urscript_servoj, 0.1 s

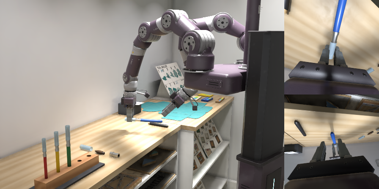R joints -40 57 31 111 0 -63 0, 366 66 983, 54 45 -71, -64 77 0, 40. L joints 0 56 38 61 -1 24 41, 503 189 941, 2 0 -100, -64 76 -1, 19. Torso joints 927. Base. Camera -739 1174 1396, 74 -64 -20, -65 -76 0
servoj([-0.7010, 0.9863, 0.5379, 1.9410, 0.0074, -1.1041, -0.0005]) # right
rq_move(146) # right
servoj([-0.0025, 0.9714, 0.6628, 1.0598, -0.0104, 0.4259, 0.7130]) # left
rq_move(203) # left
set_torso([0.927])
set_base([0.000, 0.000, 0.0000])

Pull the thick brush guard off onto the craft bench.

servoj([-0.7006, 0.9866, 0.5379, 1.9407, 0.0064, -1.1041, -0.0004]) # right
servoj([-0.0118, 1.0094, 0.6344, 1.0276, -0.0038, 0.4771, 0.7164]) # left
rq_move(215) # left
